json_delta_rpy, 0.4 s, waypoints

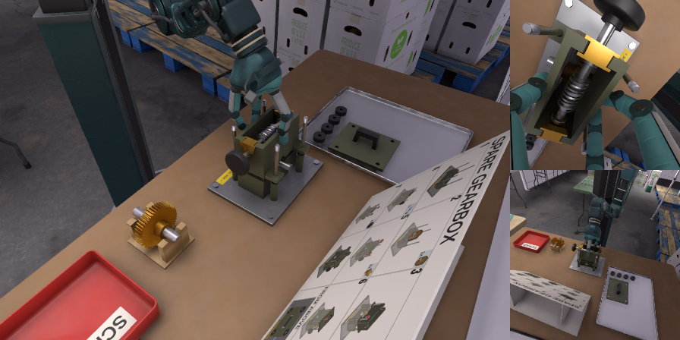R 234 -336 138, -1 1 -100, -69 72 1, 48, tips 0 -68 154, 13 8 154, -13 7 157. Base. Camera 120 -893 571, 14 69 -70, 98 -19 1

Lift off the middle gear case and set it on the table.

{"arm": {"position": {"x": 3.7, "y": -4.0, "z": 78.9}, "rotation": {"roll": 2.2, "pitch": 2.2, "yaw": 0.0}, "grip": 0.22, "thumb": {"thumb_x": 0.0, "thumb_y": 40.3, "thumb_z": -2.0}, "index": {"index_x": -10.0, "index_y": -5.7, "index_z": -5.6}, "middle": {"middle_x": 9.3, "middle_y": -5.5, "middle_z": -4.6}}}
